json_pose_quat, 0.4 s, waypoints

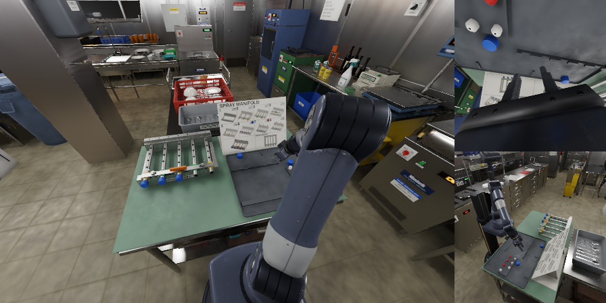R 499 -240 100, 48 4 -88, -42 89 -19, 42. Base. Camera 21 135 656, 70 -16 -69, -22 -98 0
{"arm": {"position": [0.499, -0.240, 0.100], "rotation": [0.244, -0.236, 0.940, -0.041], "gripper": 0.042}, "base": [0.000, 0.000, 0.000]}

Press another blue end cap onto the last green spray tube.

{"arm": {"position": [0.504, -0.330, 0.092], "rotation": [0.331, -0.032, 0.943, 0.000]}}
